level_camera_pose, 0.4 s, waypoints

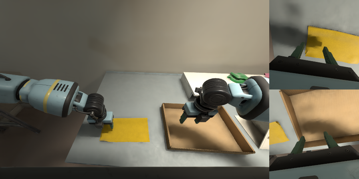R 268 441 216, 0 100 0, 100 0 0, 64. L -164 527 225, -1 100 0, 100 1 0, 63. Base. Head 0 46. Camera 573, 0 72 70, 100 0 0
R567610304500600500600500500064 L459632306499600500600501500063 B500500500 E500500

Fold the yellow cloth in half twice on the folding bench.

L459640306499600500600501500063
